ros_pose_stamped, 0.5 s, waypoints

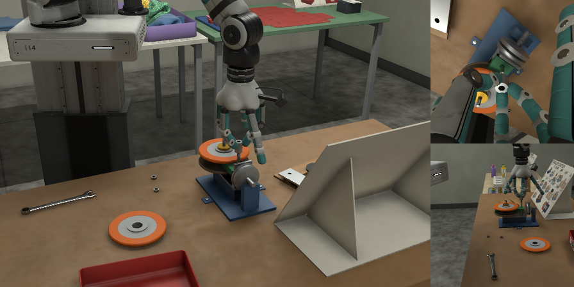R 404 467 153, 0 0 -100, 9 -100 0, 13, tips 0 -14 146, 100 -33 140, 8 11 146, -9 12 146, -90 -30 145. Camera 1439 381 664, -89 3 -45, 3 100 1
pose: {position: {x: 0.4043, y: 0.4674, z: 0.1529}, orientation: {x: -0.999, y: -0.044, z: 0.000, w: 0.002}}
gripper: {position: 0.0126}
thumb: {thumb_x: 0.0000, thumb_y: -0.0136, thumb_z: 0.1463}
index: {index_x: 0.0999, index_y: -0.0326, index_z: 0.1400}
middle: {middle_x: 0.0083, middle_y: 0.0111, middle_z: 0.1465}
ring: {ring_x: -0.0094, ring_y: 0.0124, ring_z: 0.1461}
little: {little_x: -0.0903, little_y: -0.0297, little_z: 0.1450}

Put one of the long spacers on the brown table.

pose: {position: {x: 0.4051, y: 0.4666, z: 0.1696}, orientation: {x: -0.999, y: -0.043, z: 0.001, w: 0.001}}
gripper: {position: 0.0000}
thumb: {thumb_x: 0.0000, thumb_y: -0.0058, thumb_z: 0.1421}
index: {index_x: 0.0997, index_y: -0.0325, index_z: 0.1405}
middle: {middle_x: 0.0034, middle_y: 0.0053, middle_z: 0.1426}
ring: {ring_x: -0.0047, ring_y: 0.0070, ring_z: 0.1430}
little: {little_x: -0.0899, little_y: -0.0297, little_z: 0.1452}
